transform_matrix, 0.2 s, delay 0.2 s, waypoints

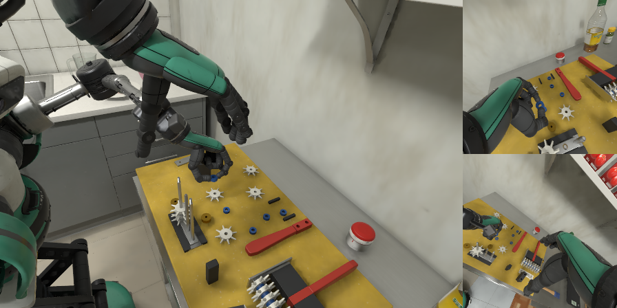R 395 -303 434, 0 0 -100, 100 0 0, 96, tips 15 -12 123, 21 106 124, 4 106 125, -13 107 122, -28 104 102. L 507 -152 191, 1 -38 -93, -100 0 -1, 6, tips 18 -32 106, 18 -61 108, 7 -44 65, -10 -42 58, -22 -41 52. Base. Camera 299 -564 613, 42 69 -59, 87 -49 6
right matrix: 0.001 1.000 -0.002 0.395 1.000 -0.001 0.001 -0.303 0.001 -0.002 -1.000 0.434; gripper: 0.096; thumb: 0.015 -0.012 0.123; index: 0.021 0.106 0.124; middle: 0.004 0.106 0.125; ring: -0.013 0.107 0.122; little: -0.028 0.104 0.102
left matrix: -0.006 -1.000 0.005 0.507 -0.927 0.004 -0.375 -0.152 0.375 -0.007 -0.927 0.191; gripper: 0.006; thumb: 0.018 -0.032 0.106; index: 0.018 -0.061 0.108; middle: 0.007 -0.044 0.065; ring: -0.010 -0.042 0.058; little: -0.022 -0.041 0.052
base: 0.000 0.000 0.000

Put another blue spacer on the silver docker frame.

right matrix: 0.001 1.000 -0.001 0.394 1.000 -0.001 0.000 -0.303 0.000 -0.001 -1.000 0.433
left matrix: -0.009 -1.000 -0.004 0.457 -0.928 0.010 -0.373 -0.137 0.373 0.000 -0.928 0.215; gripper: 0.000; thumb: 0.018 -0.036 0.104; index: 0.019 -0.054 0.105; middle: 0.007 -0.045 0.063; ring: -0.010 -0.043 0.056; little: -0.021 -0.042 0.051
